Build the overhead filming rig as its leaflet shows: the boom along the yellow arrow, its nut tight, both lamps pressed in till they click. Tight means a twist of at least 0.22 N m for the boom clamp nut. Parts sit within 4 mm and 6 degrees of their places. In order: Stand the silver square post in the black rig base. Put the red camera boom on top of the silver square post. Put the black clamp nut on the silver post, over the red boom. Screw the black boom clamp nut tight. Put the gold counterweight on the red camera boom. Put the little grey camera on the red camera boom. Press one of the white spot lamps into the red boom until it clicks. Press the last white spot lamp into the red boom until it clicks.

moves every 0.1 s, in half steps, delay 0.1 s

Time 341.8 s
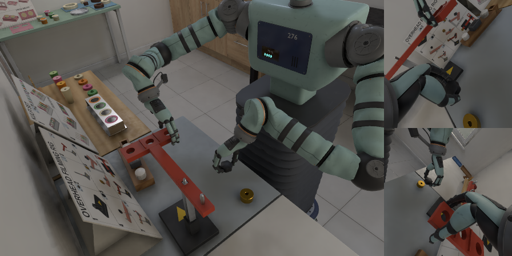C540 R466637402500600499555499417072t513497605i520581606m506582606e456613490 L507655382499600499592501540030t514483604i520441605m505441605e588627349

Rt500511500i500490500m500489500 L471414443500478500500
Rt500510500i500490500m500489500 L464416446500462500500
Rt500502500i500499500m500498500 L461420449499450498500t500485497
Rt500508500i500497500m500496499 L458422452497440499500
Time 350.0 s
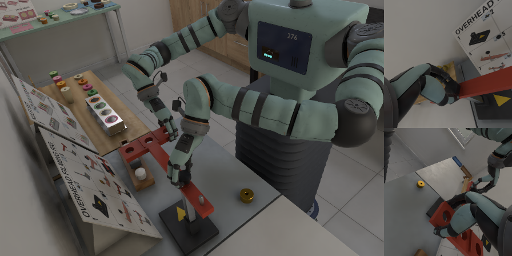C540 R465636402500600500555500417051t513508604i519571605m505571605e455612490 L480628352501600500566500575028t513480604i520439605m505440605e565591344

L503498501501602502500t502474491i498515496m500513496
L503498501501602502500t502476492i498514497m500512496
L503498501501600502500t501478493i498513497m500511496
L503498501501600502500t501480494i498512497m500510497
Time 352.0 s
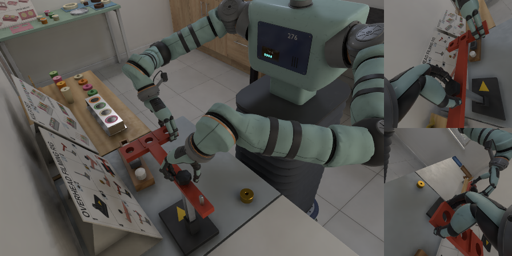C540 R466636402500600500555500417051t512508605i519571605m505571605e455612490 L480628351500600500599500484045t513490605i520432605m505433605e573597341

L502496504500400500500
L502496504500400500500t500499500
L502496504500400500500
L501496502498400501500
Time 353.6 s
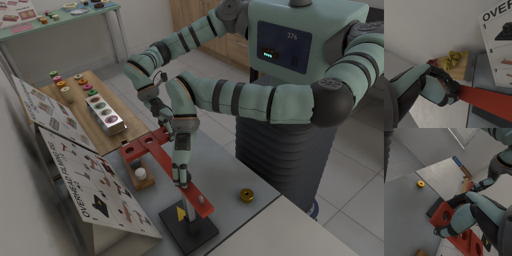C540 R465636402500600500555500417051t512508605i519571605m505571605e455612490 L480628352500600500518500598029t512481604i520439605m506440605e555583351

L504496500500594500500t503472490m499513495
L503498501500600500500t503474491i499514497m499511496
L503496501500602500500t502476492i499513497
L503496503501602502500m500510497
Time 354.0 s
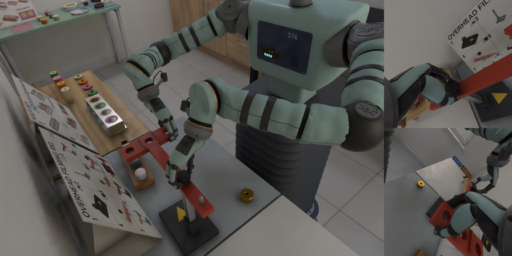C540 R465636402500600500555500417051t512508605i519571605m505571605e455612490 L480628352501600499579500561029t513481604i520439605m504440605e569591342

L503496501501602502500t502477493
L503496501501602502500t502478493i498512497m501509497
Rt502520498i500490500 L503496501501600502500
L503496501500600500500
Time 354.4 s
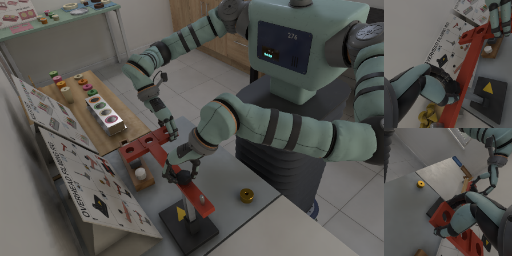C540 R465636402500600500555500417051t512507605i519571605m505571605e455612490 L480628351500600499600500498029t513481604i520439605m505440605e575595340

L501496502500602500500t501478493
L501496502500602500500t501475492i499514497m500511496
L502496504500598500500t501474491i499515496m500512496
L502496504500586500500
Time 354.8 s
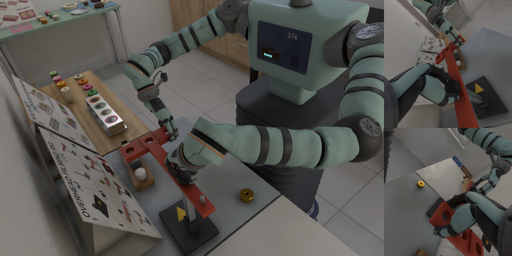C540 R465636402500600500555500417051t513508605i520571606m505571605e455612490 L480628351500600500571500429029t514481604i520439605m505440605e567597344

L503496503500568500500t501480494i499511497m500509497
L503496503498536501500t500493498i499504499m500503499
L503496503497506499500t500501500i499499500m500499500
L505496502497476499500t500501500i500498500
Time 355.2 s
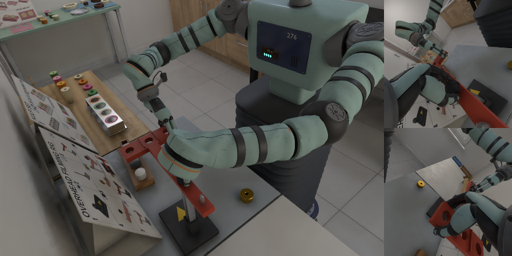C540 R465636402500600500555500417051t513508605i520571606m505571605e455612490 L479628351499600501538501408031t513483604i520438605m506439605e554593353

L505496502497448499500t500501500i500498500m500498500
L504498500500424500500t501501500i500497500m500498500
L504498500500406500500t501506500i500494500m500494500
L504498500500400500500i500495500m500493500
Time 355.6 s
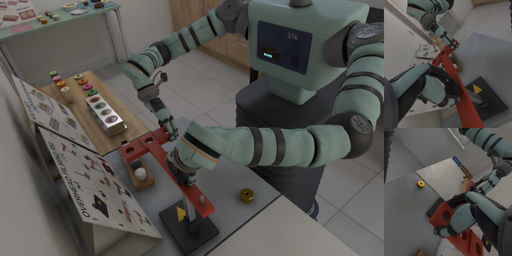C540 R465636402500600500555500417051t513508605i520571606m505571605e455612490 L480628351500600500574500433035t513484604i520436605m506437605e563597346

L503498503501400502500i500498500m500496500
L502496504501400502500t499501500e528484484
L502496504499400503500
L502496504499400503500
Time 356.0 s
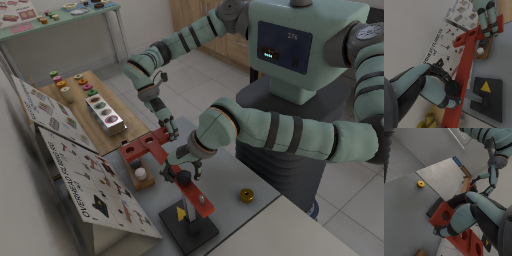C540 R466636402500600500555500417051t513508605i520571606m505571605e455612490 L480628351500600499599500513044t513489604i520432605m506432605e575593340

L502496504501400502500
L501496502500400500500
L501496502499400498500
L501496502497400499500
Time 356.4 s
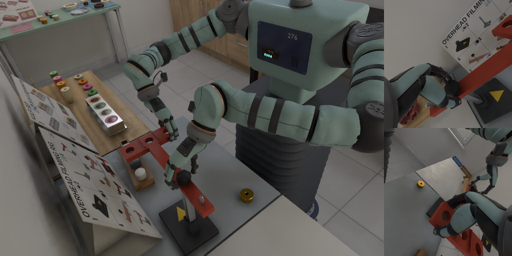C540 R465636402500600500555500417051t513508605i520571606m505571605e455612490 L480628352500600501563500578044t513489604i520433605m506432605e566587344

L501496502497402499500t500497500i500503500m500503500
L502494504497416499500t500491500i500508500m500508500
L503494503499434498500t500497500i500501500m500501500
L503494503499462498500t501487498i499505499m500505499
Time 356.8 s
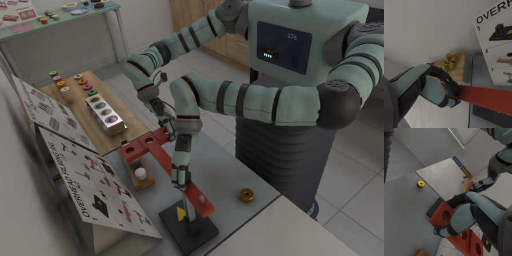C540 R465636402500600500555500417051t513508605i520571606m505571605e455612490 L480628352500600500509501600035t512485605i520437605m506436605e555581351

Lt502478494i499509498m499508497
L504496500500498500500t503470490i499514497m499513496
hold
L502496499500504500500t504471490i498515497m500513497
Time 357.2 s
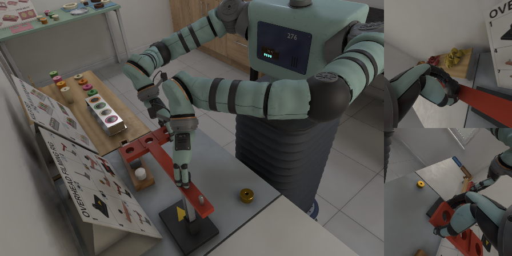C540 R465636402500600500555500417051t513508605i520571606m505571605e455612490 L480628352500600499498501600029t511481604i520439605m505439604e551579354

L502496499500526500500
L502496499500552500500m500512496
L504498500500576500500
L504498500502592499500
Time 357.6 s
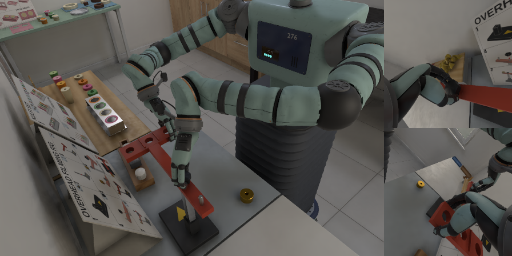C540 R465636402500600500555500417051t513508605i520571606m505571605e455612490 L480628352500600499533501594029t512481604i520439605m505440605e559583348

L503498501502600499500
L503498501500602500500t503473490i499514496m500510496
L503498501501604502500
L503498503501604502500t503474491m500510497
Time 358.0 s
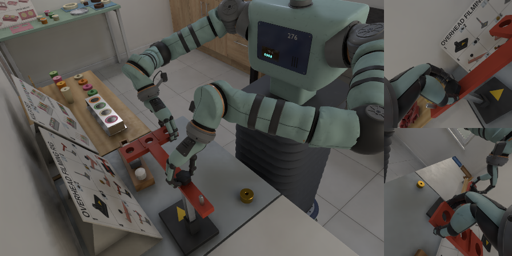C540 R465636402500600500555500417051t513508605i520571606m505571605e455612490 L480628351501600500589500545029t512481604i520439605m505440604e572591341

L503496503501602502500t503473491
L501496502501600502500t503473490m499512496
L501498502500600500500
L503498501500600500500t503474491m500511496
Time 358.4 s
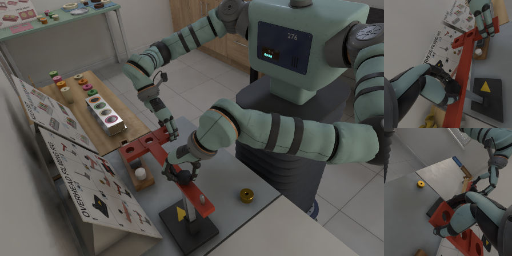C540 R465636402500600500555500417051t513508605i520571606m505571605e455612490 L480628351500600500598500479029t512480604i520439605m505440605e575595340

L503498501500602500500
L501496502500600500500t503475492i498514497m500510497
L501496502500586500500
L502496504500566500500t502482495i498510498m500508498
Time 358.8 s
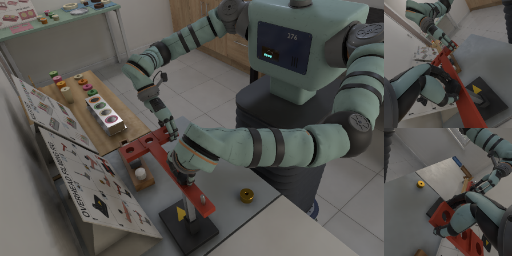C540 R465636402500600500555500417051t513508605i520571606m505571605e455612490 L480628351499600501551501414029t513480604i520438605m505439605e559595349

L504496505498536501500t500494499i500504499m500503499
L506498504498506501500t499501500i501500500m501500500
L505498502499474498500t499501500i501499500m500499500
L504496500499448498500t500501500i500498500m500498500
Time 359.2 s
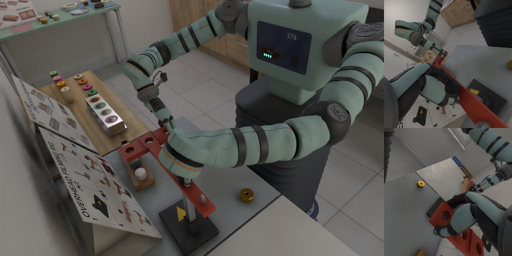C540 R465636402500600500555500417051t513508605i520571606m505571605e455612490 L480628352500600501545501410032t512483604i521438605m506438605e556594351

L504498500498424501500t501501500i500497500m500497500
L503498501498406501500t501506500i500494500m500494500
L503496501501400502500t500507500m500493500
L503496503501400502500t500505500i499497500m500496500
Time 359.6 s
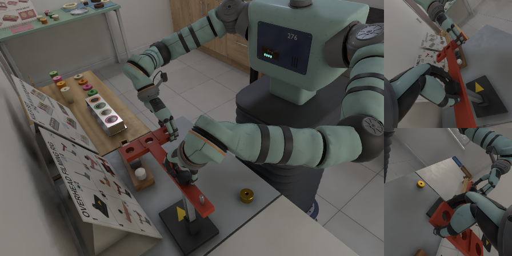C540 R465636402500600500555500417051t513508605i520571606m505571605e455612490 L480628351501600499585499448040t513486604i521433605m505434605e568596344

L503498503501400502500i499500500m500500501
L502498504501400502500m500501500e508480494
L502496504501400502500m500501500
L502496504499400503500
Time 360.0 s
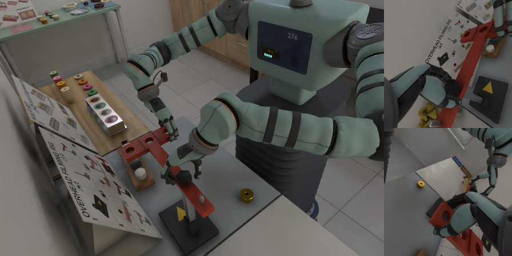C540 R465636402500600500555500417051t513508605i520571606m505571605e455612490 L480628351500600500595500531045t513489604i520432605m505432605e574591340

L502496504498400501500
L501496502500400500500
L501496502500400500500
L502496504497402499500t500497500i500503500m500503500
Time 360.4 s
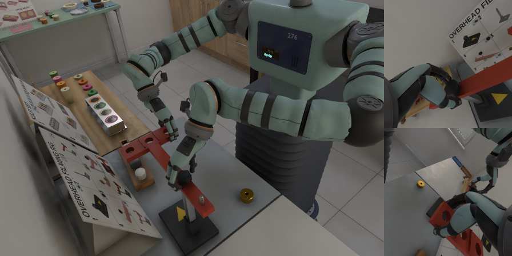C540 R465636402500600500555500417051t513508605i520571606m505571605e455612490 L480628352499600501555500583045t513489604i520432605m505432605e566586344

L502496504497414497500t500491500i500508500m500508500
L502494504497432499500t500497500i500501500m500501500
Rt502520497i498489499m500489498 L503494503499462498500t501487498i500506499m500505499
Lt502478494i499509498m500509497
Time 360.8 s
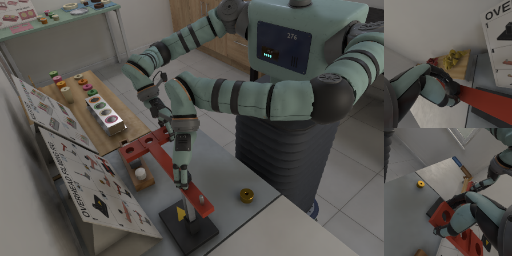C540 R465636402500600500555500417051t513508605i520571606m505571605e455612490 L480628352500600499499501600035t512484604i520437605m505436605e552578354

Lt503470490i499514496m499514495
Li499513497
L504496500500504500500t502471490i498515497m499514496
L504496500500526500500
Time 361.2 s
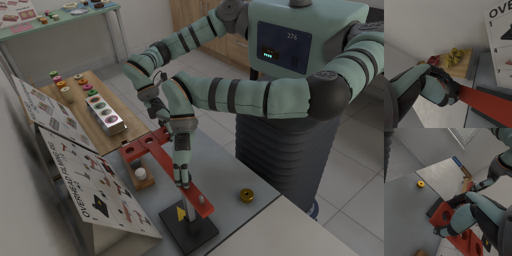C540 R465636402500600499555499417050t513508605i519571606m505571605e455612490 L480628352500600499499501600029t513481604i520439605m505439604e552578354

L504498500500552500500
L504498500500576500500i499514496
L504498500500594500500
L504498500500600500500
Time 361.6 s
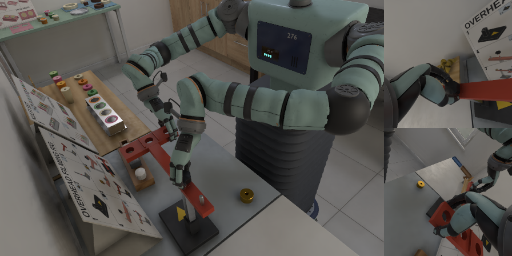C540 R465636402500600499555499417051t513508605i519571606m505571605e455612490 L480628352500600499542501591029t513481604i520439605m504440605e558583348

L504498500500602500500
L504498500503602501500
L504498500503604501500
L502498499501604502500
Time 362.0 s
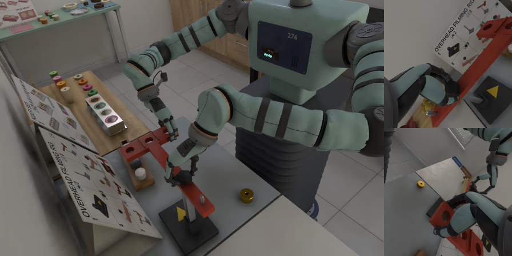C540 R465636402500600500555500417051t513508605i519571606m505571605e455612490 L480628352501600500593499537029t513481604i520440605m504440605e572590341

L502498499501602502500
L502498499501600502500
L502496499501602502500
L500498500501602502500t501472490
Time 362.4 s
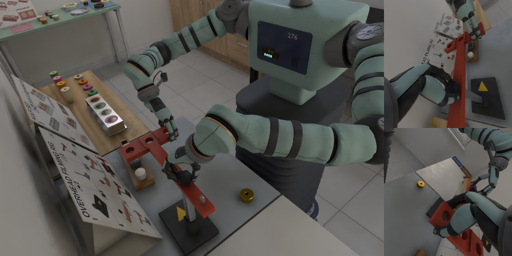C540 R466636402500600500555500417051t513508605i519571606m505571605e455612490 L480628351500600500592500462029t513481604i520439605m504439605e574595341

L501498502501600502500
L503496503500588500500
L503496503500570500500t500479494i499511498m501510497
L503496503500538500500t500493498i500504499m500504499
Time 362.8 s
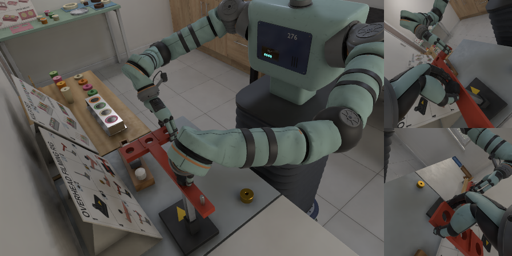C540 R465636402500600500555500417051t513508605i519571606m505571605e455612490 L480628351500600501546501411029t513481604i520439605m504439605e559594349

L503496503498506501500t500501500i500499500m499500500
L503498501498474501500t500501500i500499500m499499500
L504498500500448500500t501501500i500498500m500498500
L504498500500424500500t501501500i500497500m500498500
